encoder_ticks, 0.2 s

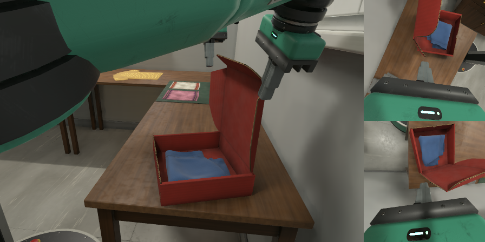R joints 86 37 -74 80 -80 91 39, 683 -182 294, -3 34 -94, -8 94 34, 0. L joints 75 38 -58 90 90 -96 -36, 651 180 293, 3 -34 -94, -100 -9 0, 0. Torso joints 652. Base. Camera 487 -577 404, 9 92 -39, 100 -9 2
3023,2471,1209,2956,1136,3078,2487,0,2897,2484,1391,3073,3068,955,1637,0,652,0,0,2048

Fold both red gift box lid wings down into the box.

3017,2465,1206,2942,1131,3073,2477,0,2892,2480,1388,3064,3062,961,1630,0,652,0,0,2048
